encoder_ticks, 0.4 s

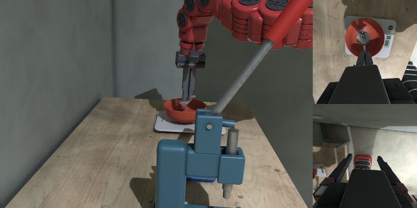R joints 3 38 -14 -6 11 -29 23, 685 5 329, 0 0 -100, 0 -100 0, 80. L joints 52 5 30 27 68 -35 -25, 289 535 114, 12 3 -99, 18 -98 0, 5. Torso joints 846. Camera -590 547 384, 94 9 -32, 10 -99 2
2082,2477,1887,1980,2168,1719,2308,80,2642,2102,2387,2353,2816,1647,1765,5,846

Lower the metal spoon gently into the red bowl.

2082,2477,1887,1980,2168,1719,2308,80,2596,2090,2384,2337,2782,1667,1740,0,846
